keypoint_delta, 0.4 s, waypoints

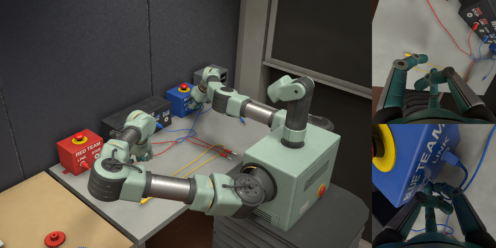R 33 969 1723, -36 86 35, 63 50 -59, 15, tips 0 28 103, 4 5 147, -4 -12 140. L -173 862 1166, -15 87 48, -25 -50 83, 34, tips 0 -29 102, 20 -11 147, -19 -11 147. Base. Camera 1027, 0 53 85, 100 -1 0

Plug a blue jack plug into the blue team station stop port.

R499501499497499499503503494t500500498i505502500m501500500 L500500500500503496498498503t500501499i500500500m500500500 B500501500
